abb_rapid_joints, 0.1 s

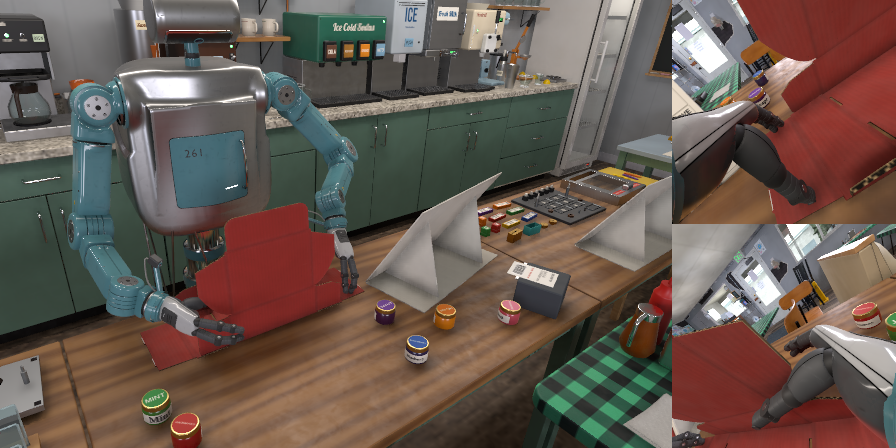R joints 10 13 -7 86 87 -40 9, 512 -111 101, 13 97 -21, 99 -14 -7, 96, tips 15 -12 123, 21 106 124, 4 107 125. L joints 4 48 -34 118 12 -51 58, 400 227 17, 5 -21 -98, -100 -3 -5, 96, tips 15 12 122, 22 -106 124, 4 -107 125. Torso joints 339. Base. Camera 1282 -382 706, -74 51 -44, 55 83 4
T_ROB_R: MoveAbsJ [10.2,13.5,-6.7,85.9,86.6,-40.4,8.5], vmax, fine, tool0;
T_ROB_R: g_MoveTo 96.0;
T_ROB_R: Set_thumb [15.2,-12.3,123.0];
T_ROB_R: Set_index [21.0,105.6,124.3];
T_ROB_R: Set_middle [4.3,106.5,125.0];
T_ROB_L: MoveAbsJ [3.7,48.0,-33.8,117.7,12.0,-50.8,57.7], vmax, fine, tool0;
T_ROB_L: g_MoveTo 96.0;
T_ROB_L: Set_thumb [15.4,11.9,122.0];
T_ROB_L: Set_index [21.6,-105.7,124.2];
T_ROB_L: Set_middle [4.1,-106.6,125.2];
Set_torso [339.0];
Set_base [0.0,0.0,0.0];

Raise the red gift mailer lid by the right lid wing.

T_ROB_R: MoveAbsJ [15.0,12.6,-7.1,80.9,87.0,-40.8,7.9], vmax, fine, tool0;
T_ROB_R: Set_thumb [15.4,-11.9,123.3];
T_ROB_R: Set_index [20.9,105.9,124.4];
T_ROB_R: Set_middle [4.4,106.6,124.9];
T_ROB_L: MoveAbsJ [3.0,46.8,-34.1,115.4,10.6,-49.1,58.0], vmax, fine, tool0;
T_ROB_L: Set_thumb [17.3,6.9,123.2];
T_ROB_L: Set_index [21.5,-105.7,124.5];
T_ROB_L: Set_middle [2.1,-108.8,125.0];
Set_base [0.1,0.0,0.0];
